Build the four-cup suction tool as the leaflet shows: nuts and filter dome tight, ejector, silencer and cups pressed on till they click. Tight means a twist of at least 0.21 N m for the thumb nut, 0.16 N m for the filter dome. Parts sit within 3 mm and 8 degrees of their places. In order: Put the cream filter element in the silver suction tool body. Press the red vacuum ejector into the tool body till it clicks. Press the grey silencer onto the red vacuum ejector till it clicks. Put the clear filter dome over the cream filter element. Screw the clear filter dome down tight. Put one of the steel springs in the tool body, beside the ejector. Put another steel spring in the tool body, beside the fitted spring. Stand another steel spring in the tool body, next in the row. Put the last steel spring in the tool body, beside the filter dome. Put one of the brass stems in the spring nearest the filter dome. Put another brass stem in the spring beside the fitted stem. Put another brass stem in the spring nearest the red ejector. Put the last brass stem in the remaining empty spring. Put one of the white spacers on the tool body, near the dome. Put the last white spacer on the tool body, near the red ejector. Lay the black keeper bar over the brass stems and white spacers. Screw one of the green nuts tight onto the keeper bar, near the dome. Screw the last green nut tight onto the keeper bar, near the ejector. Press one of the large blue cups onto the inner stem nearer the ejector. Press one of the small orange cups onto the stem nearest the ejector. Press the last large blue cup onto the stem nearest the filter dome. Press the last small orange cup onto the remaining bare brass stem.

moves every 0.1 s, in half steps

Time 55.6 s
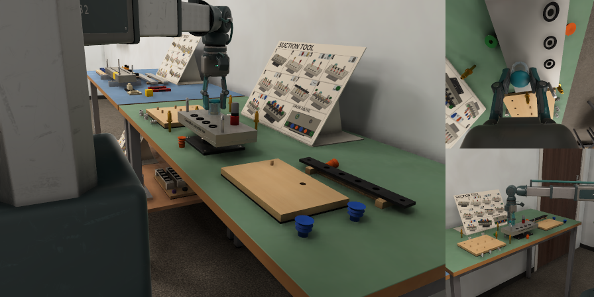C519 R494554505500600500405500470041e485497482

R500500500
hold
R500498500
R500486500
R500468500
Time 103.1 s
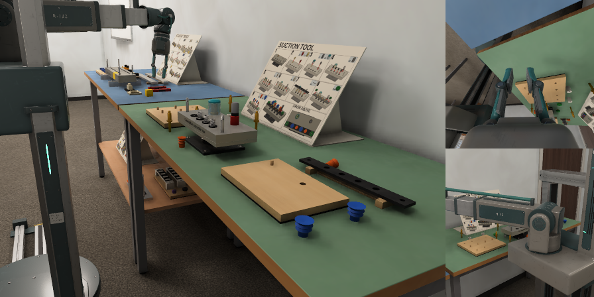C519 R435549621492596474599511509026e422494618

R581518399473514502500
R579516400473512502500
R578518398471512503500
R578518398470512501500
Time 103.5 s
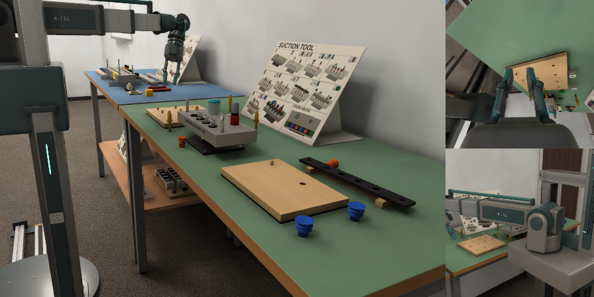C519 R449552603488590459599513499026e436499610

R578518398470512499500
R578518398471512498500
R578518398471512498500
R578518398471512498500
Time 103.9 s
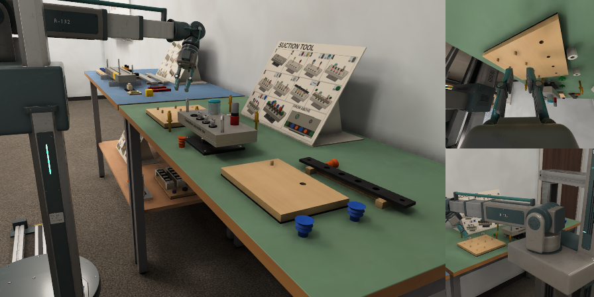C519 R463555585484582446599512489026e450506602

R578518398471510498500
R577520396471510498500
R575520397473510498500
R575522397473508496500
